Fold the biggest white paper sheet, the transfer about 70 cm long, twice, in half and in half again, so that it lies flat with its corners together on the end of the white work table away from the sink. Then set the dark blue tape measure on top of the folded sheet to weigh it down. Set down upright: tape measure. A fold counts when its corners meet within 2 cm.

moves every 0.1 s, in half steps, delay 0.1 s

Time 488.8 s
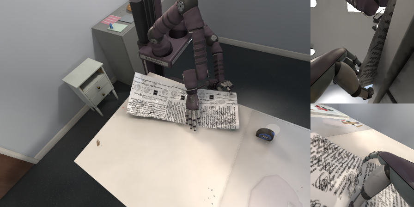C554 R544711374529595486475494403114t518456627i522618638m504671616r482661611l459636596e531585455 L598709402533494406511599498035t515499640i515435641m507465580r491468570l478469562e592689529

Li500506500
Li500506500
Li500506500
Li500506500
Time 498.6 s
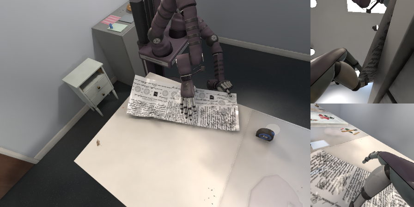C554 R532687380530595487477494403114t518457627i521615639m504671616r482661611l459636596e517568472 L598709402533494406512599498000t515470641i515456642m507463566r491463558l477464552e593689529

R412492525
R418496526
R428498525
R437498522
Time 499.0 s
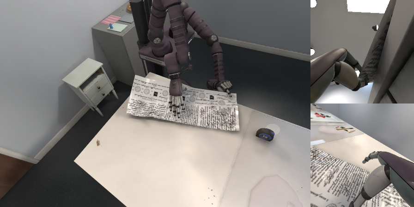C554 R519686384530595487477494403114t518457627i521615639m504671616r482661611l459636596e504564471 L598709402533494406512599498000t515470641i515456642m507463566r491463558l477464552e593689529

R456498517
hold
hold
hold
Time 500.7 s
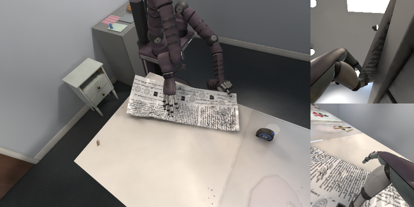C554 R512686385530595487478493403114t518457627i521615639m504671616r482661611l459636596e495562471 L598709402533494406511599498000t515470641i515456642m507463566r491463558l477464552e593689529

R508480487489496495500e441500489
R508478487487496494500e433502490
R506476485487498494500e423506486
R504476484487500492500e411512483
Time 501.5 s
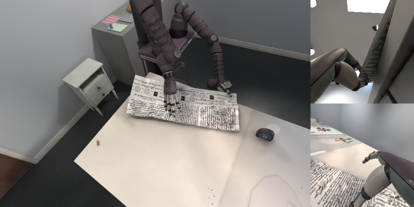C554 R514679378536589473478480404114t518457627i521615639m504671616r482661611l459636596e469564466 L598709402533494406512599498000t515470641i515456642m507463566r491463558l477464552e593689529

R493502495496506500500e393552467
R490512501500506500500e397562465
R491520505504504502500e404568464
R493526509508504503500e412574465
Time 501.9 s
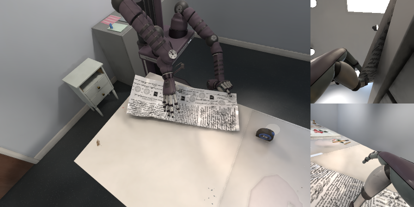C554 R513680377535589470475478406114t518457627i521615639m504671616r482661611l459636596e450573461 L598709402533494406511599498000t515470641i515456642m507463566r491463558l477464552e593689529

R494530515510502503500e422576464
R496534520512502503500e431578467
R499536524513500506500e441576469
R501536524515498506500e451572472
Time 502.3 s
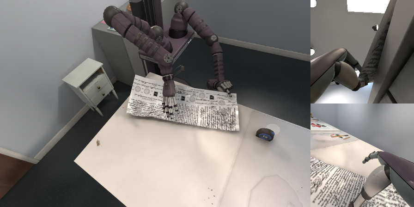C554 R512686379533591475474483405114t518457627i521615639m504671616r482661611l459636596e436586455 L598709402533494406511599498000t515470641i515456642m507463566r491463558l477464552e593689530

R503534525515496506500e461564475
R503530525514496504500e468556478
R503524523512496503500e476548483
R502516516508498503500e483536488
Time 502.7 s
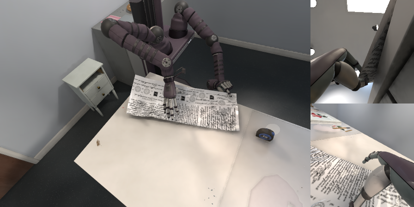C554 R512693384530594485477492403114t518457627i521615639m504671616r482661611l459636596e427599450 L598709402533495406511599498000t515470641i515456642m507463566r491463558l477464552e593689530

R501508512506498501500
R501502508
hold
hold
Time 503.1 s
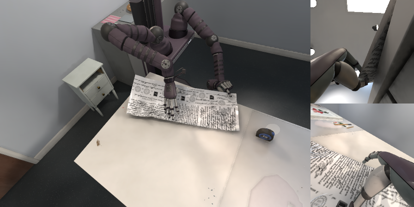C554 R513695386530595488478495403114t518457627i521615639m504671616r482661611l459636596e426602449 L598709402533494406511599498000t515470641i515456642m507463566r491463558l477464552e593689530

R500498502
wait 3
R500506502
R500514502
R500524502
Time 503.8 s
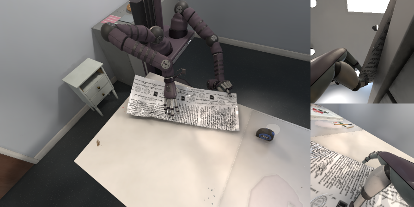C554 R513695386530595488478495403114t518457627i521615639m504671616r482661611l459636596e426602449 L598709402533494406511599498000t515470641i515456642m507463566r491463558l477464552e593689530

R500528502e498526482
R498534502
R498538502
R498540502
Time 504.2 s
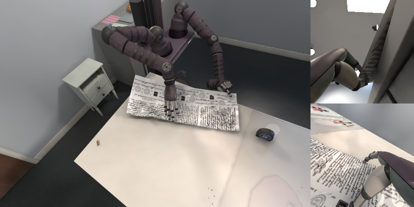C554 R513700385530595488478495403114t518457627i521615639m504671616r482661611l459636596e425606446 L598709402533495406511599498000t515470641i515456642m507463566r491463558l477464552e593689530

R500540502
R500536502
R500534502
R500530502
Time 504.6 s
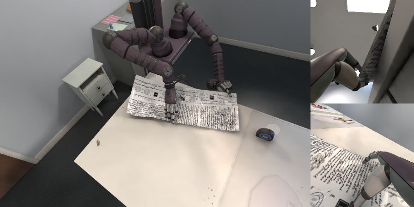C554 R513708385530595488478495403114t518457627i521615639m504671616r482661611l459636596e425611443 L598709402533495406511599498000t515470641i515456642m507463566r491463558l477464552e593689530

R500524502e497530488
R500516504
R500512504
hold
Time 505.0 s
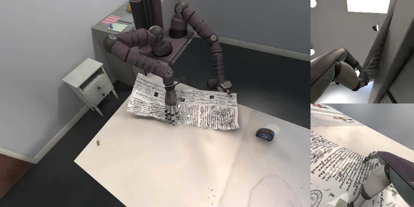C554 R513711385530595487478493403114t518457627i522616639m504671616r482661611l459636596e425615441 L598709402533494406511599498000t515470641i515456642m507463566r491463558l477464552e593689529

hold
hold
hold
hold
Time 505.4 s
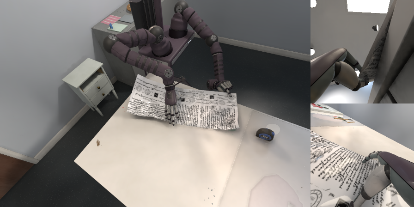C554 R512711385530595487478493403114t518456627i522616639m504671616r482661611l459636596e425615441 L598709402533494406512599498000t515470641i515456642m507463566r491463558l477464552e592689529

hold
hold
hold
hold
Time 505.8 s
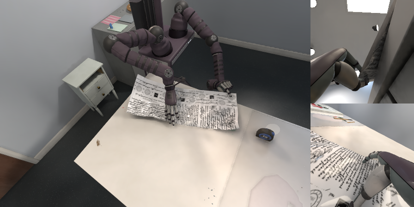C554 R512711385530595487478493403114t518456626i522616639m504671616r482661611l459636596e425615441 L598709402533494406512599498000t515470641i515456642m507463566r491463558l477464552e592689529

hold
hold
R500500504
R498490504502502500500
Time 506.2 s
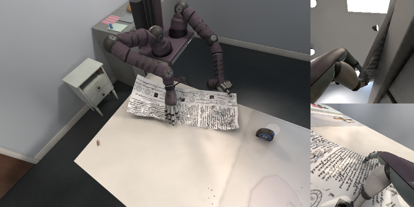C554 R512711385530595487478493403114t518456626i522616639m504671616r482661611l459636596e425615441 L598709402533494406512599498000t515470641i515456642m507463566r491463558l477464552e592689529

R494484501502506500500
R490482499502510500500
R492494499
R496508500
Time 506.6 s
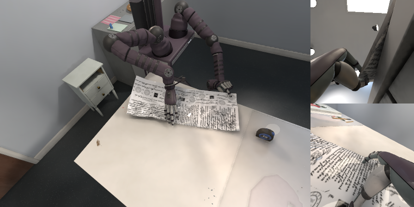C554 R512710385529595487475494403114t518457627i522615639m504671616r482661611l459636596e425614442 L598709402533495406511599498000t515470641i515456642m507463566r491463558l477464552e593689529

R500516502500502500500
R500518502
R500512504
hold
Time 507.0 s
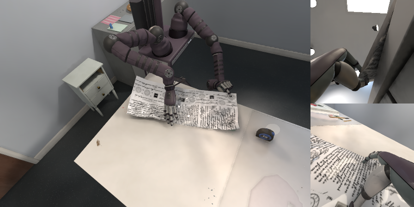C554 R511711384529595486473494404114t518457627i522615639m504671616r482661611l459636596e425615441 L598709402533494406511599498000t515470641i515456642m507463566r491463558l477464552e593689530

hold
hold
Ri498499501
Ri497499501
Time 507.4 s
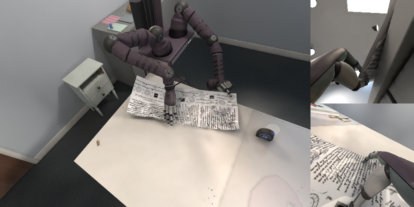C554 R511711384529595485473493404114t518457627i522615639m504671616r482661611l459636596e425615441 L598709402533494406511599498000t515470641i515456642m507463566r491463558l477464552e592689529

Ri496499501
Ri496498500
hold
hold
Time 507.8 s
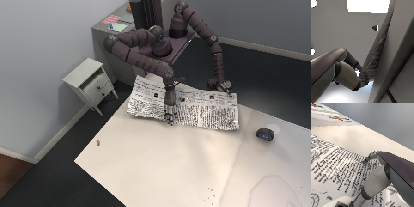C554 R511711384529595485473493404114t518457627i521615639m504671616r482661611l459636596e425615441 L598709402533494406511599498000t515470641i515456642m507463566r491463558l477464552e592689529

Ri499499501
hold
Ri500498501
Ri500498501
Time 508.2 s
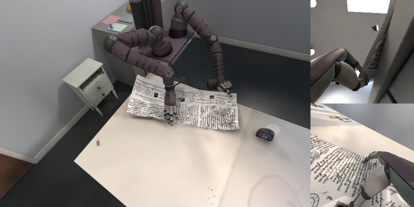C554 R511711384529595485473493404114t518457627i521615639m504671616r482661611l459636596e425615441 L598709402533494406511599498000t515470641i515456642m507463566r491463558l477464552e592689529

hold
hold
Ri498498501
Ri497498501
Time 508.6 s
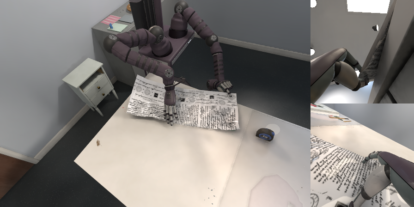C554 R511711384529595485473493404114t518456627i522615639m504671616r482661611l459636596e425615441 L598709402533494406511599498000t515470641i515456642m507463566r491463558l477464552e592689529

hold
Ri496498501
hold
Ri497498500
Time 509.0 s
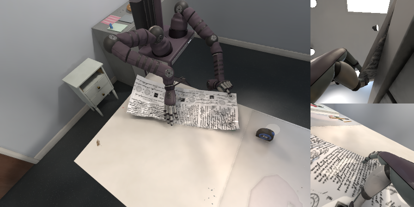C554 R511711384529595485473493404114t518457627i521615639m504671616r482661611l459636596e425615441 L598709402533494406511599498000t515470641i515456642m507463566r491463558l477464552e592689529

hold
Ri498498500
Ri499499500
Ri500499501
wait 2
Ri499498501
hold
Ri498498501
Ri497498501
L498494502500500498500
Ri497498501 L496484500499498496500
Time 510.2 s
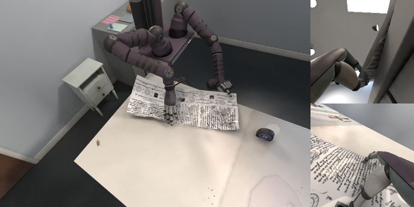C554 R511711384529595485473493404114t518456627i522615639m504671616r482661611l459636596e425615441 L598709402533494406511599498000t515470641i515456642m507463566r491463558l477464552e592689529

L494472499497498492500
Ri497497501 L494464501497500490500
L492458503496500485500
R500510502i498497500 L492452503496500485500
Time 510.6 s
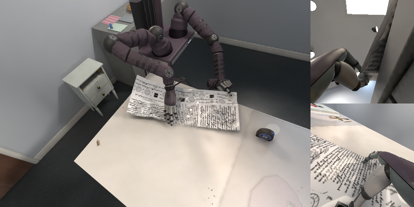C554 R511711384529595485473493404114t518456627i521615639m504671616r482661611l459636596e425615441 L597704402533492406517599497000t515470641i515456642m507463566r491463558l477464552e595686530

R502510500 L492446499494498481500
R506510499i499498500 L492444497495498479500
R509510495 L493444495493500475500
R511508493i501498502 L493446495493500473500
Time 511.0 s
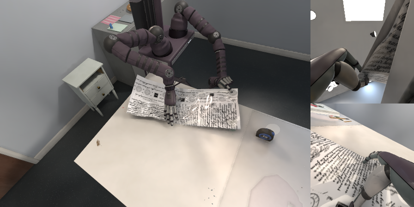C554 R512711384529595485473493404114t517456626i520615638m504671616r482661611l459636596e426615440 L596696402533486407526596495000t515470641i515456642m507463566r491463558l477464552e597682529

R513508492i503498502 L495446495491500473500
R517508492i504497503 L495446495492498471500e508460485
R519508492i502499501 L495446495492498471500
R519508492i499500500 L493444493493500471500
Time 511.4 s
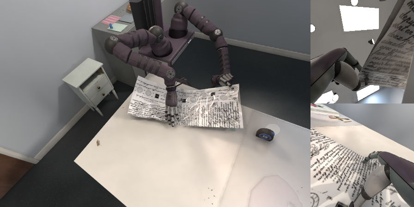C554 R514711382529595485473493404114t517456626i523615639m504671616r482661611l459636596e427616439 L595686401531477408542590491000t515470641i515456642m507463566r491463558l477464552e598676527

R517510492 L493444493493500471500
R517510492 L491442495492500471500
R515510492 L489444495491498473500
R517508490i500499500 L486446496493500475500
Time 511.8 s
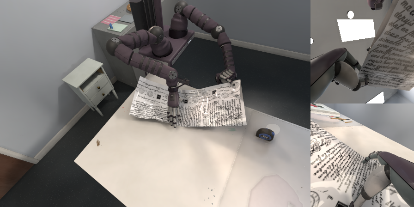C554 R517711380529595485472493404114t517457627i521616639m504671616r482661611l459636596e430617436 L593675399525466409560579487000t514470641i515456642m507463566r491463558l477464552e600667524

R518508488e510520483 L486448496495500477500
R520508488 L485448494495500477500
R520508488 L485448494495500477500
R522508487 L483448492495500477500
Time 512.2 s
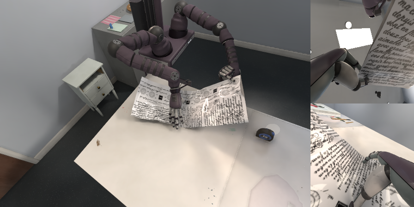C554 R520711377529595485472493404114t518456627i521616638m504671616r482661611l459636596e432619433 L590665398520460411570569485000t514470641i515456642m507463566r491463558l477464552e601660523

R522508487 L481452494495500477500
R522508487 L480454496493500477500
R520508488500500498500 L480456498493500477500
R520508488500500496500 L480456498495500475500
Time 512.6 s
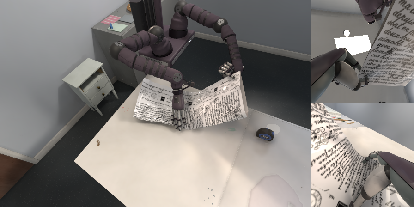C554 R523711375529595485472494404114t518456627i521616638m504671616r482661611l459636596e434621431 L587658396515455412578560483000t514470641i515456642m507463566r491463558l477464552e601655522

R520508486500500496500 L478458497495500477500
R520508486500498496500 L476462497495500477500
R520508484501498494500i500499501 L472464497495500477500
R520508484501500494500i499499502 L470462498493500475500
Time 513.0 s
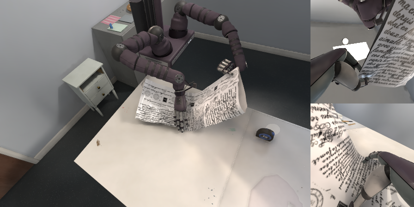C554 R527711372531594485473494404114t518456626i522615638m504671616r482661611l459636596e436623429 L582650395508450414587546481000t514470641i515456642m507463566r491463558l477464552e600648520

R518508488 L474470501495502479500
R513508494500500498500i499498502 L484480500
L494492501499500494500
Ri499497500
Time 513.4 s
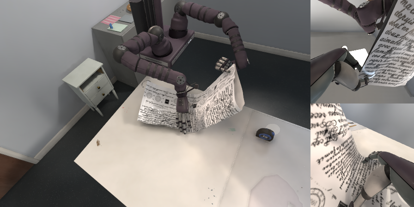C554 R530711369533593484472493404114t518457627i521615640m504671616r482661611l459636596e438624428 L578645395501447415591535479000t514470641i515456642m507463566r491463558l477464552e599644519

Ri499501498
Ri499504496
Ri500503497
Ri500501499
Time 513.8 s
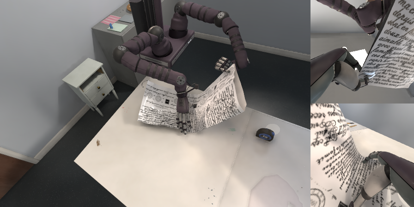C554 R530711369534593485473494404114t518456626i521616638m504671616r482661611l459636596e438625428 L578645395501447415592534480000t514470641i515456642m507463566r491463558l477464552e599643519

Ri500499501
Ri500497503
Ri499493505
hold
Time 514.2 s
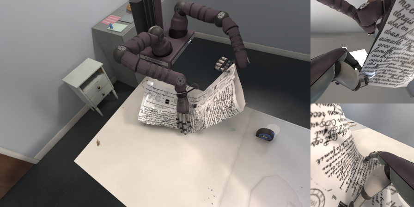C554 R530711369534593485473494404114t518456627i522616638m504671616r482661611l459636596e438624428 L578645395501447415592534480000t514470641i515456642m507463566r491463558l477464552e599643519

R500508504i499492504
hold
Ri499493501
Ri499498499
